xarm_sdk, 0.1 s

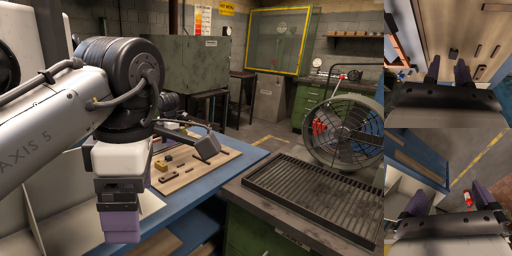R 347 -357 299, 0 0 -100, 0 -100 0, 94. L 363 284 91, 0 0 -100, 55 -83 0, 34. Base. Camera 411 -615 510, 5 93 -37, 100 -5 3
right.set_servo_cartesian([346.7, -356.8, 298.7, 179.9, 0.0, 0.0])
right.set_gripper_position(850)
left.set_servo_cartesian([363.4, 284.4, 91.4, -179.8, 0.0, 33.4])
left.set_gripper_position(304)
base.move(0.0, 0.0, 0.0)

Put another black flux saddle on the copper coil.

right.set_servo_cartesian([346.6, -356.7, 298.5, 179.9, 0.0, 0.0])
left.set_servo_cartesian([365.9, 269.3, 73.4, -179.8, 0.1, 32.6])
base.move(-0.1, 0.0, 0.0)
